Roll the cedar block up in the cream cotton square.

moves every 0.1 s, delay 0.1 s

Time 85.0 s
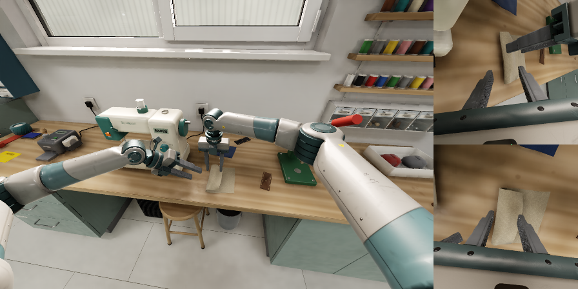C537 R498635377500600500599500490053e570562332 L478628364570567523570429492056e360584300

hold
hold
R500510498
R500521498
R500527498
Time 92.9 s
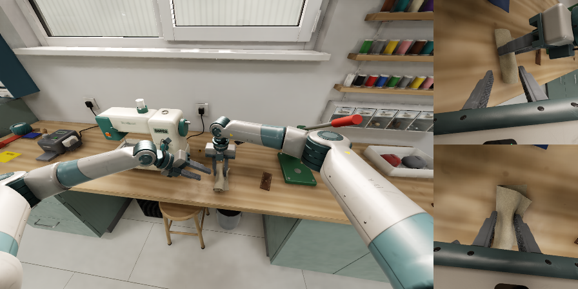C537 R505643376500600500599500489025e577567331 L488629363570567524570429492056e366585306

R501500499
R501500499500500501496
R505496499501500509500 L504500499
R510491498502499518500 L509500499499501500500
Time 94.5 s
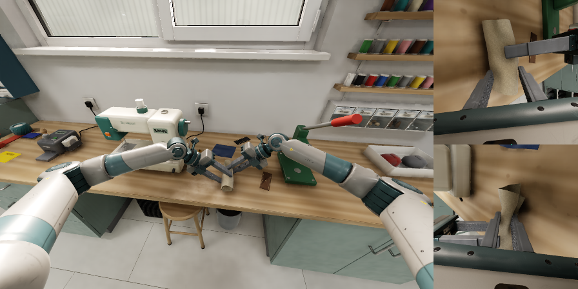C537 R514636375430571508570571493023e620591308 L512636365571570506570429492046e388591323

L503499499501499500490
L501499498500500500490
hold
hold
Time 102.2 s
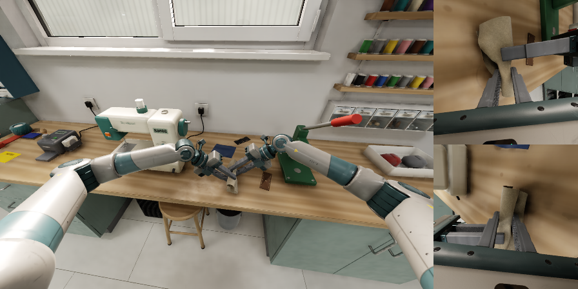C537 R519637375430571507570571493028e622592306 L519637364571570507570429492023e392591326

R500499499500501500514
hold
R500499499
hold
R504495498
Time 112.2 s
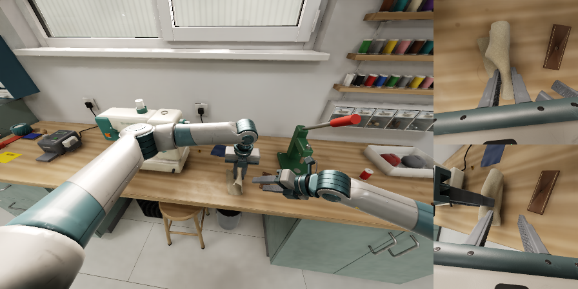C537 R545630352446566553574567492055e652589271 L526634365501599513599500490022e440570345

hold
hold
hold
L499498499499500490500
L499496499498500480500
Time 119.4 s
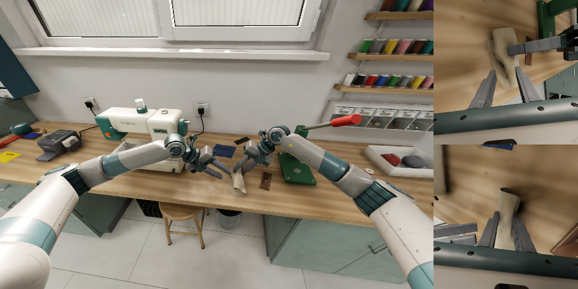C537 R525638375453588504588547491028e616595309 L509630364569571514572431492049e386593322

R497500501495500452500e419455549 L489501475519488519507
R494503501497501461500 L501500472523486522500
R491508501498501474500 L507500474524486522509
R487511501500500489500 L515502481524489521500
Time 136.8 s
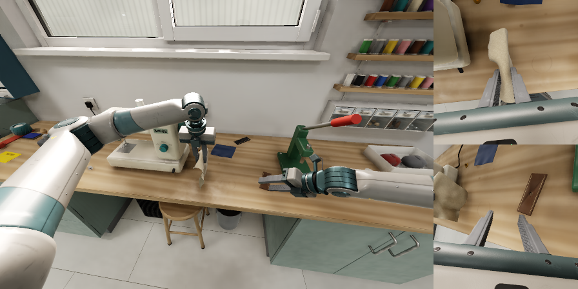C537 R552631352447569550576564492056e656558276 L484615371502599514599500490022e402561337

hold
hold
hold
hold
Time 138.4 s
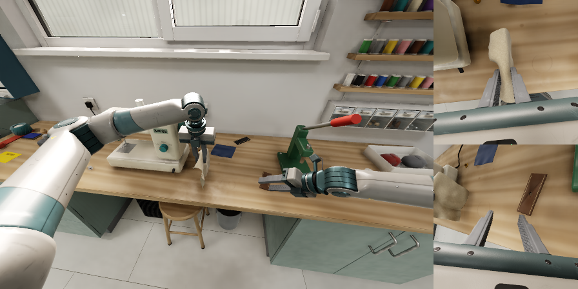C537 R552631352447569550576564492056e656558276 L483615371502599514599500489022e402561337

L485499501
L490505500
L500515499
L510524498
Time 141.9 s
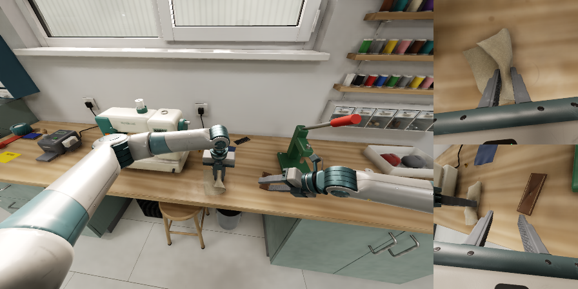C537 R552631352447569549576564492056e657564274 L503642369502599514599500490022e419577341

Re499528493
Re499527493
Re498525494
Re497527494
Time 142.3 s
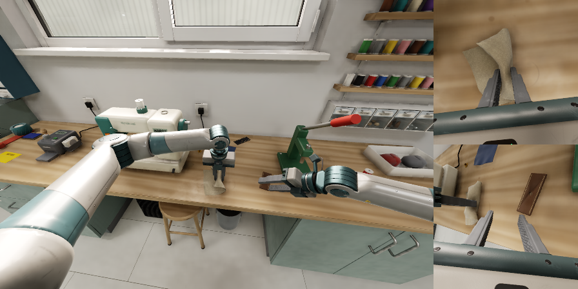C537 R552631352447569549576564492056e657573271 L503642369502599514599500489022e419577341

Re496528494
Re496529493
Re495529493
Re493529494
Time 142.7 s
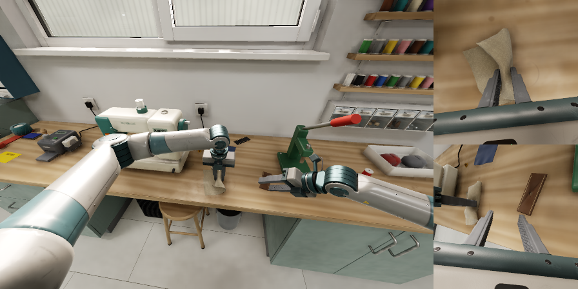C537 R552631352447569549576564492056e656582269 L503642369502599514599500489022e419577341

Re492530494
Re491531494
Re490532494
Re489531494
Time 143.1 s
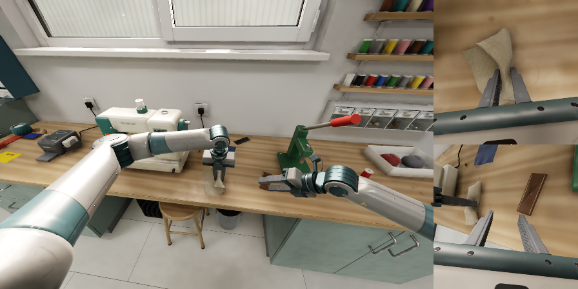C537 R552631352447569549576564492056e653592266 L503642369502599514599500489022e419577341

hold
hold
hold
hold
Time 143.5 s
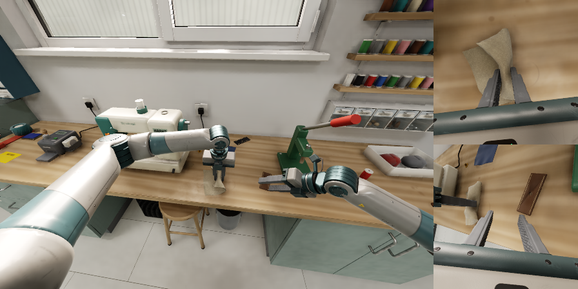C537 R552631352447569550576564492056e651600265 L503642369502599514599500489022e419577341

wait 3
R494498502499499499500 L500499499500500500517
R487498506497498497497 L500498499500500500519
R477498512493497494507 L499487499499500498500
R469497517491495491506 L496475498499500495500
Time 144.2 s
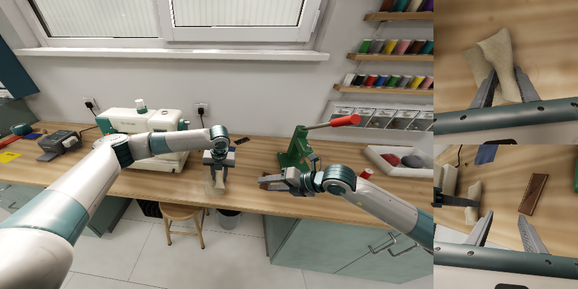C537 R550631353447570548577563492055e649600267 L504642369501599514599500489041e420577341

R461497520488494489500 L489467496498500486500e463492492
R457495522487493487506 L482467493498500477503e438500481
R456495521487493487500 L470474491501498471500
R456495520487493487500 L461482488504497470504
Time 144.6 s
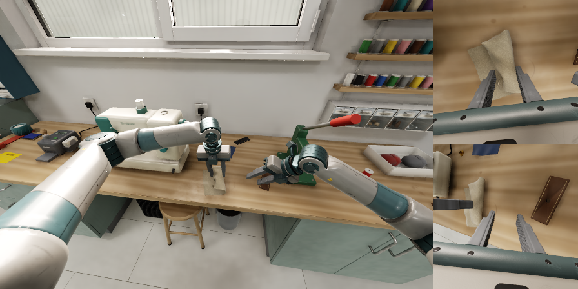C537 R538631360453581535584553490048e636600289 L501633368515598513599487490044e409575338

R458497519488494486500 L455487486507495469500
R460499519488495485496 L453488486508494469500
R461502517489497482500 L455488487508495472500
R462504515489498480500 L462490490507496477500
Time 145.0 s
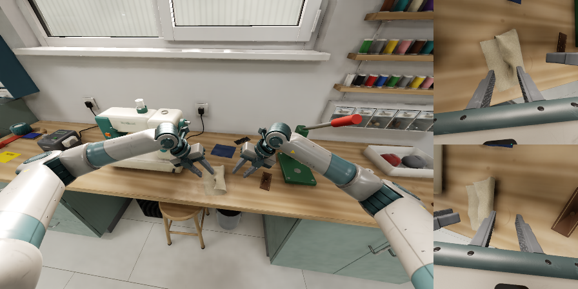C537 R524630367465592519592537490044e616592310 L487628364547586521588453492048e377581319

R464505513490498479500e422477540 L476493493505497485500
R466506513491499480500 L489496497502499492505
R471505511493499483500
R478505508495499487503e447479517
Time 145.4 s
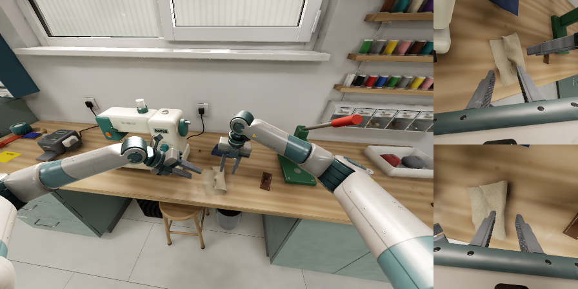C537 R511632372488599505599513489044e590584325 L478625362563572528576436492049e361583302

R487513505497499492500e469485509 L501499498500500500497
R495522502499500496497e486496503 L501499498
R499526500
R501522499501500500478
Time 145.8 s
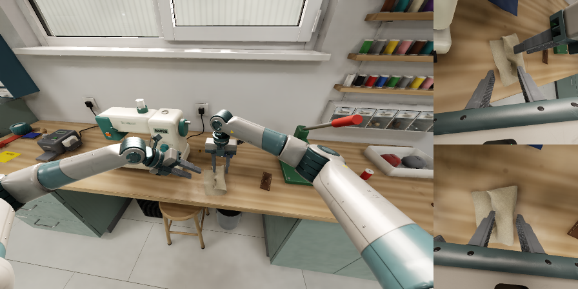C537 R505636375500600500599500490042e577579329 L477625361564572528576435492050e361583301

R500513499
hold
hold
R501505498500500502500
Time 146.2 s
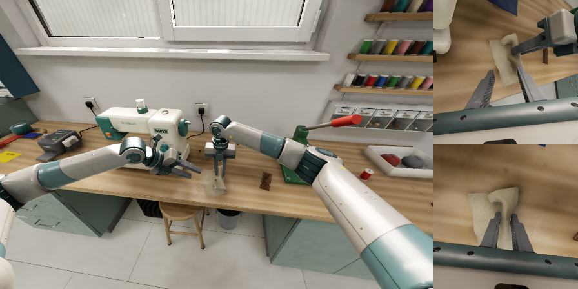C537 R505641375500600501599500490023e576581329 L477625362564572528576436492050e361583301

R502503498501500509500
R504502498501500519500
R506502498502500530500
R507502497503500538500
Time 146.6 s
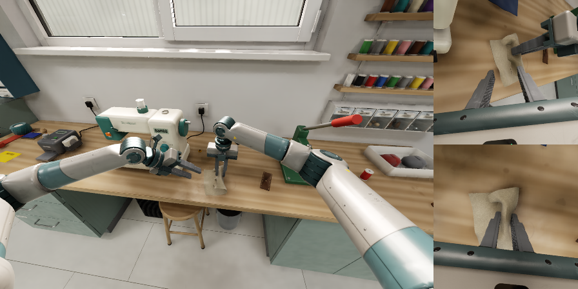C537 R505641375492600502599508490023e582583327 L477625362564572528576435492050e361583301

R508502497505500543500
R509502497505500545500 L501499499
R508503498504500541500
R508503499504501534514
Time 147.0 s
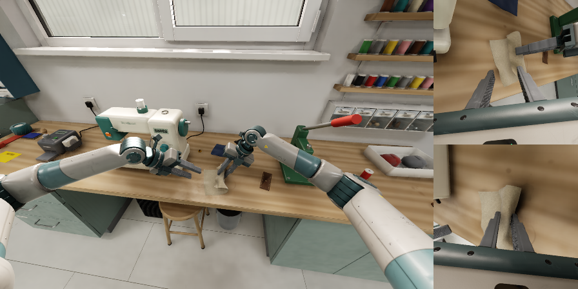C537 R507641375447585505585553492024e604598314 L477625362564572528576436492050e360583301

R508502499502501521506
R509499499501501511497
R511496499
R516495498500500500504
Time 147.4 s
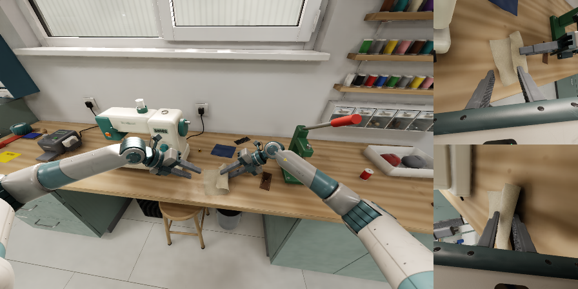C537 R509641374424565508564576493030e612610303 L477625362564572528576436492050e360583301

R518493497500500496500
R518491497500500491508
R515486497498500482500
R512482497497500476500
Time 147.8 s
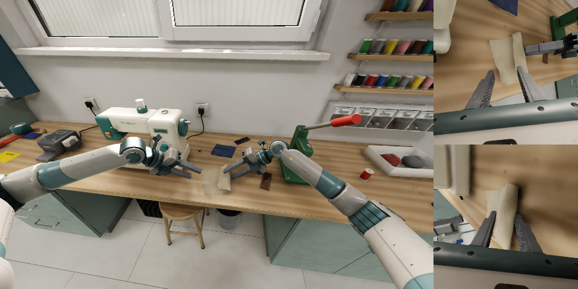C537 R515640374426567508567574493042e616608302 L477625362564572528576436492050e360583301

R508484499498500479500
hold
hold
hold
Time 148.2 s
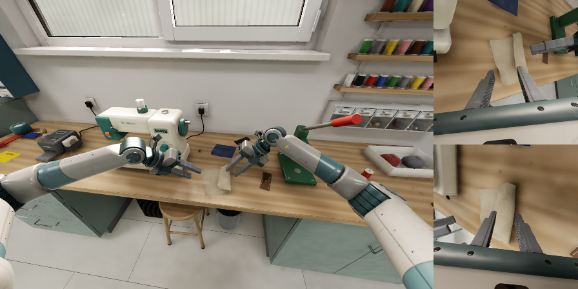C537 R518635373444582506582557491042e614597310 L477625362564572528576435492050e361583301

hold
hold
hold
L502499499
R501499499 L502500498
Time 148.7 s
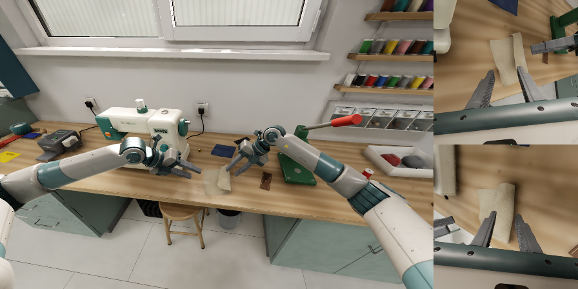C537 R518635373444583506582556492042e614596310 L477625362564572528576436492050e360583301

hold
hold
L501499499
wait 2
R507496494502502500505 L506500501499500503500
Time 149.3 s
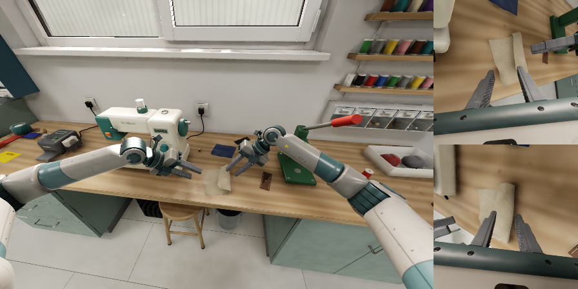C537 R518635373444583506582556492042e614596310 L478625361564572528576436492050e361583301

R515493489505504499506 L513502503499501507503
R527490482510507499500 L525506507498502513500
R535487477513508499504e542504465 L535508510497502519495e556496556
R541485473515509499500 L545511513495502525500
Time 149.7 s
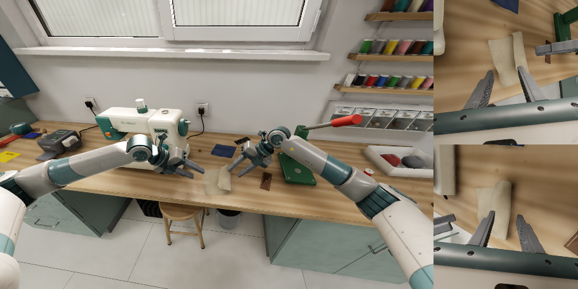C537 R522633371445583513583556491048e620596306 L481626363559576526580441492053e366584307

R542485472515510499505 L550511515495503529500
R544492470516511498500 L551510515495503531500
R546500467516511497505 L549508515495503530500
R546505466517511496500 L543506512496503526500
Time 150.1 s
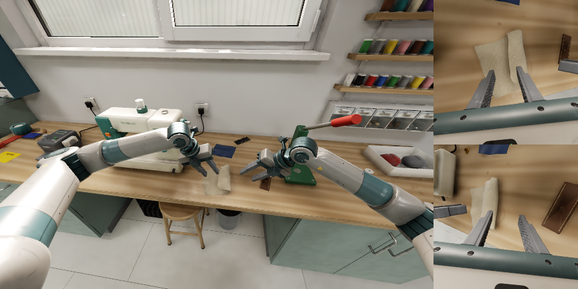C537 R536629362450579534582556491057e636597290 L497631368534592519594467492048e394580330

R545506468516510496500 L535507510497502521503
R537505473514509496500 L522515507499501516500
R529504479510507497500 L512524505500500512495
R516502487506504498500 L504527502e522507502
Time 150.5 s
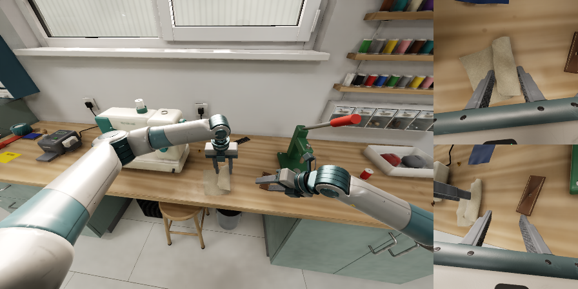C537 R553631350460572557584554491062e651598266 L510635373506599513599496490051e425575343

R507500494503502499505 L501523501501500503497
L499514500
R499499499500500500497 L500507500501500500483
L500502499500500499500
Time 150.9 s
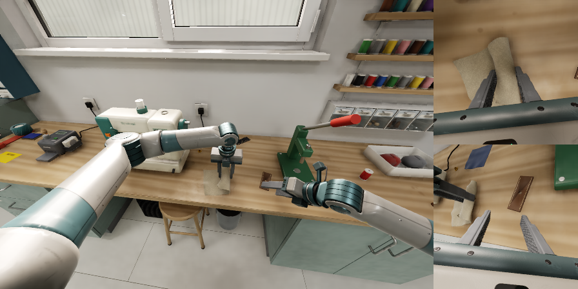C537 R556632348462570560584553491067e652598263 L511643373501599514599500490042e428577342

L501502498
L505501497
L512501496500500500496
L524501494
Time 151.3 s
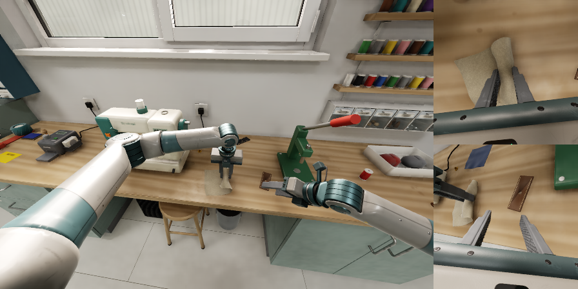C537 R556632348462570560584553491064e653598263 L512643373502599514600500490029e428577343

L535501492
L542501490
L544501490
L540501491
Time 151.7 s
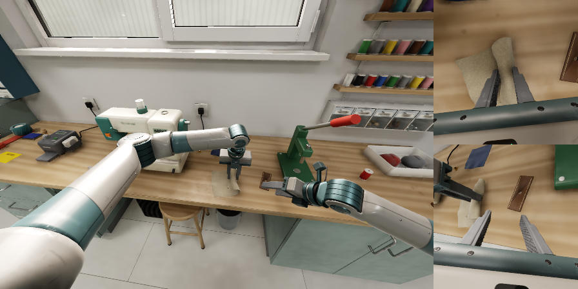C537 R556632348462570560584553491064e653598263 L522643371501599514600500490029e438577343

L534501492e535499499
L524501494
L514501496
L506501498
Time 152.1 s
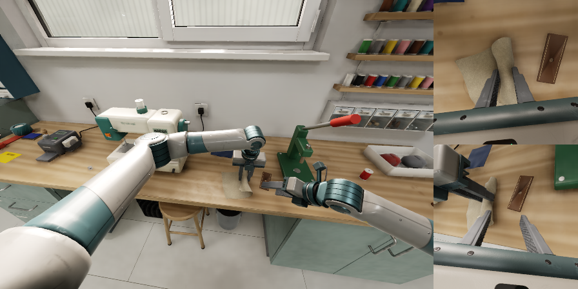C537 R556632348462570560584553491064e652598263 L534642369501599515600501490029e450577343

hold
hold
hold
hold
L499500498498501492500
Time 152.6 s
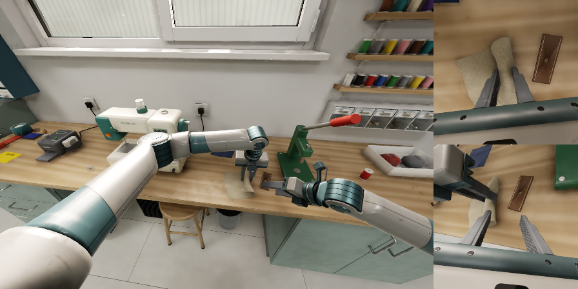C537 R556632348462570560584553491064e652598263 L536642369501599515600500490029e452577343

L498500498497501483500
L496499499496501472500
L494498500496500465500
L493497500495500460500
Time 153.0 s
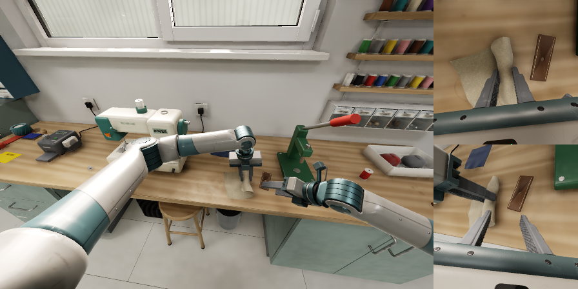C537 R556632348462570560584553491064e652598263 L535642369521597512597480489029e441581343

L493497499495500458500
L493497500496500461500e433549465
L494498500497500468500
L495499500498500479500
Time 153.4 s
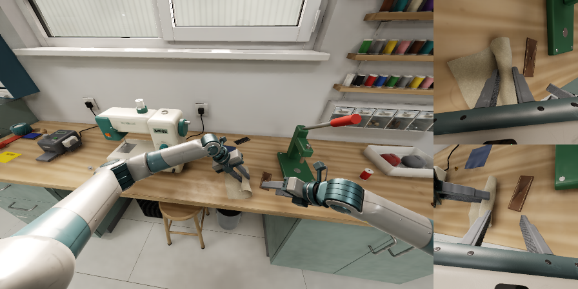C537 R556632348462570560584553491064e653598263 L534641369562578507578438491029e416598333

hold
hold
hold
hold
